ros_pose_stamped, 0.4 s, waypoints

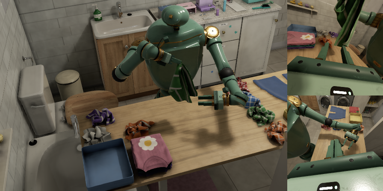R 493 -129 421, -10 82 -56, 95 25 21, 2. L 575 -30 195, -40 -91 -9, -92 40 0, 40. Base. Camera 1736 -585 1243, -77 16 -62, 26 96 -7
right_pose: {position: {x: 0.4925, y: -0.1289, z: 0.4213}, orientation: {x: -0.499, y: -0.728, z: -0.354, w: 0.309}}
right_gripper: {position: 0.0019}
left_pose: {position: {x: 0.5749, y: -0.0301, z: 0.1954}, orientation: {x: 0.405, y: -0.617, z: 0.369, w: 0.565}}
left_gripper: {position: 0.0399}
base: {forward: 0.0000, left: 0.0000, turn_left: 0.000}

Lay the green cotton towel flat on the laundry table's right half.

right_pose: {position: {x: 0.4924, y: -0.1289, z: 0.4214}, orientation: {x: -0.499, y: -0.728, z: -0.354, w: 0.309}}
right_gripper: {position: 0.0000}
left_pose: {position: {x: 0.5611, y: 0.0182, z: 0.2192}, orientation: {x: 0.403, y: -0.617, z: 0.368, w: 0.567}}
